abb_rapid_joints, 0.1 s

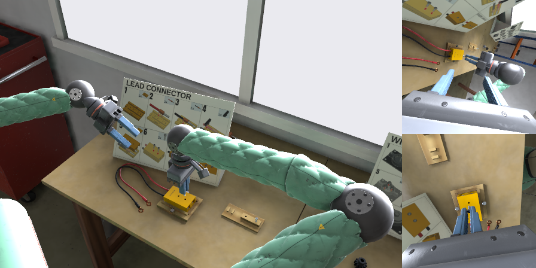R joints -43 128 56 128 114 -78 -6, 579 -216 950, 0 0 -100, -95 32 0, 8. L joints 100 44 -81 113 -42 54 47, 637 -31 1076, -22 -82 -53, -14 -51 85, 67. Torso joints 457. Base. Camera -182 -423 1858, 74 15 -65, 21 -98 1
T_ROB_R: MoveAbsJ [-43.3,128.5,55.7,128.1,113.9,-77.6,-6.1], vmax, fine, tool0;
T_ROB_R: g_MoveTo 7.6;
T_ROB_L: MoveAbsJ [99.7,43.7,-80.8,112.8,-41.9,54.3,47.4], vmax, fine, tool0;
T_ROB_L: g_MoveTo 67.5;
Set_torso [456.8];
Set_base [0.0,0.0,0.0];

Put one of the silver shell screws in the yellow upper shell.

T_ROB_R: MoveAbsJ [-43.6,128.5,55.3,128.5,113.3,-77.1,-5.9], vmax, fine, tool0;
T_ROB_R: g_MoveTo 0.0;
